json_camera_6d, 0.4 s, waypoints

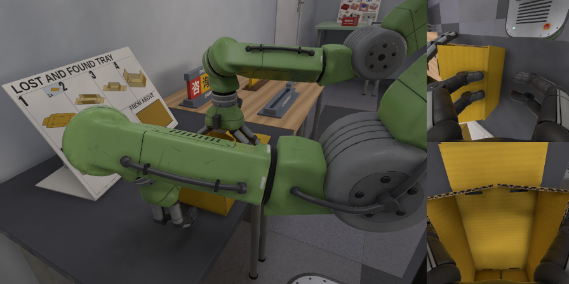R 33 38 712, 4 87 49, 89 19 -42, 126, tips 18 -100 128, 18 103 128, -18 102 128, -18 -102 128. L -42 107 536, 38 44 81, -25 89 -37, 44, tips 18 30 130, 18 -30 131, -18 -29 130, -18 30 131. Base. Camera 1169, -5 -87 -49
{"right": {"position": [0.033, 0.038, 0.712], "rotation": [0.463, -0.447, 0.765, 0.885, 0.192, -0.424], "gripper": 0.126, "thumb": [0.018, -0.100, 0.128], "index": [0.018, 0.103, 0.128], "middle": [-0.018, 0.102, 0.128], "ring": [-0.018, -0.102, 0.128]}, "left": {"position": [-0.042, 0.107, 0.536], "rotation": [0.887, 0.065, -0.457, -0.255, 0.894, -0.368], "gripper": 0.044, "thumb": [0.018, 0.030, 0.130], "index": [0.018, -0.030, 0.131], "middle": [-0.018, -0.029, 0.130], "ring": [-0.018, 0.030, 0.131]}, "base": [0.000, 0.000, 0.000]}

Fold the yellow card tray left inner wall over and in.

{"right": {"position": [0.035, 0.046, 0.716], "rotation": [0.466, -0.455, 0.759, 0.884, 0.195, -0.426], "gripper": 0.126, "thumb": [0.018, -0.105, 0.122], "index": [0.018, 0.099, 0.131], "middle": [-0.018, 0.098, 0.132], "ring": [-0.018, -0.098, 0.132]}, "left": {"position": [-0.027, 0.087, 0.566], "rotation": [0.886, 0.072, -0.458, -0.250, 0.906, -0.340], "gripper": 0.044, "thumb": [0.018, 0.029, 0.131], "index": [0.018, -0.030, 0.131], "middle": [-0.018, -0.031, 0.131], "ring": [-0.018, 0.030, 0.131]}, "base": [0.000, 0.000, 0.000]}
